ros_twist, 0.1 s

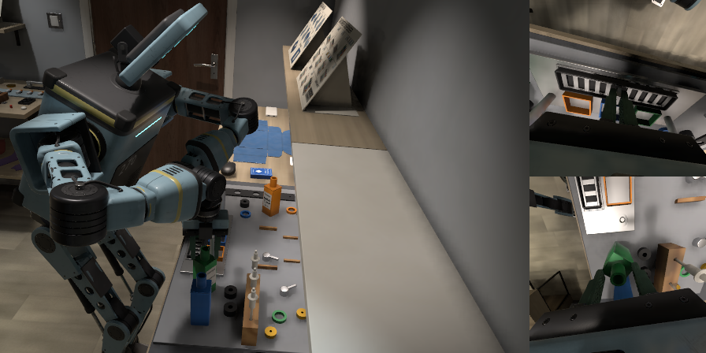R 417 -240 137, 0 1 -100, 94 33 0, 48. L 331 -44 48, 26 4 -97, -19 98 -1, 7. Base. Camera 692 -1065 831, -15 87 -47, 97 21 8

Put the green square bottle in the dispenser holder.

right_twist: {linear: {x: 0.000, y: 0.000, z: 0.000}, angular: {x: 0.00, y: 0.00, z: 0.00}}
right_gripper: {position: 0.048}
left_twist: {linear: {x: 0.000, y: 0.000, z: 0.000}, angular: {x: 0.00, y: 0.00, z: 0.00}}
left_gripper: {position: 0.000}
cmd_vel: {linear: {x: 0.000, y: 0.000}, angular: {z: 0.00}}
